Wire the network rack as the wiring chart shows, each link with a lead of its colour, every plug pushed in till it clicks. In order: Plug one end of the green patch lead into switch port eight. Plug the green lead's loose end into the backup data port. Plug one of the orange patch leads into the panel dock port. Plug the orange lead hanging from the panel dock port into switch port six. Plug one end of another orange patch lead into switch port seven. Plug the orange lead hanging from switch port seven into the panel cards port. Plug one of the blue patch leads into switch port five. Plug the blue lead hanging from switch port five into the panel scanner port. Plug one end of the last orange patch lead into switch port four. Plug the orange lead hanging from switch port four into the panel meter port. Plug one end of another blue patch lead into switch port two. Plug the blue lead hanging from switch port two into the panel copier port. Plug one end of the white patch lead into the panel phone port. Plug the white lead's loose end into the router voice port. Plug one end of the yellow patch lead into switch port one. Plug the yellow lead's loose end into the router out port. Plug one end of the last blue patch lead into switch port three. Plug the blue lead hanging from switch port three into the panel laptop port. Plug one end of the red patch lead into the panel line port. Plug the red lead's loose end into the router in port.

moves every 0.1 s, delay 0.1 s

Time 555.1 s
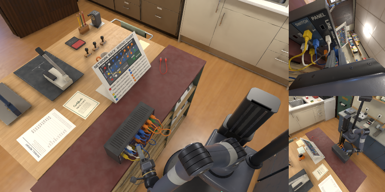C556 R495748342462500593500400500013e548670301

hold
hold
hold
hold
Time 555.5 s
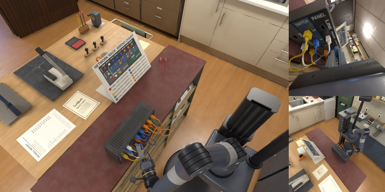C556 R495748342462500593500400500013e548670301

hold
hold
hold
hold
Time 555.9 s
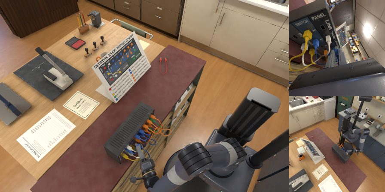C556 R495748342462500593500400500013e548670301

hold
hold
hold
hold
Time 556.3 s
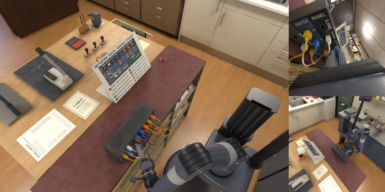C556 R495748342462500593500400500013e548670301

hold
hold
hold
hold
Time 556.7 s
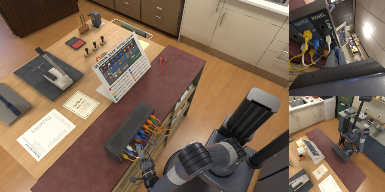C556 R495748342462500593500400500013e548670301

hold
hold
hold
hold
